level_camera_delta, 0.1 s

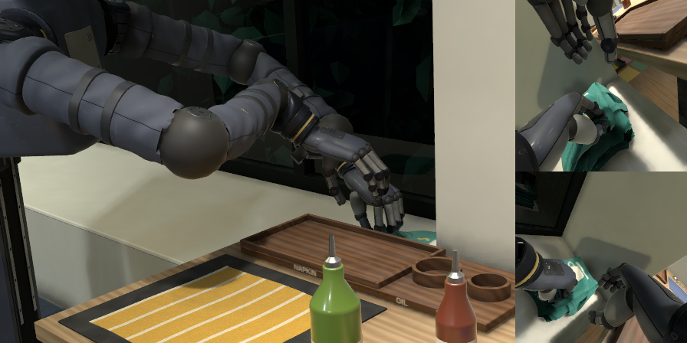R 140 443 1375, 20 98 1, 94 -19 -27, 50, tips 15 14 124, 21 79 125, 4 79 125, -13 80 122, -28 81 109. L 170 557 1442, 2 99 -14, -60 13 79, 0, tips 17 -46 122, 22 -59 126, 4 -55 124, -12 -52 122, -27 -54 110. Base. Camera 652, -2 27 96, 100 7 0

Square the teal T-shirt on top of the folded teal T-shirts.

R505503495500502502499t500500500i500500500m500500500r500500500l500500500 L506491503497504505500t500492497i498510497m500502499r500500500l500500500 B500500500
